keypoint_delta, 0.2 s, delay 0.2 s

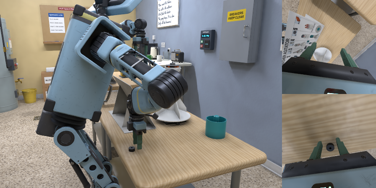R -20 465 924, 0 100 0, 35 0 -94, 45. L -1 93 1574, 0 100 0, 78 0 62, 80. Base. Camera 494, 0 24 97, 100 1 0

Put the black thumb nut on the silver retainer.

R498501499499500505501500496 L500500500499501500499501500
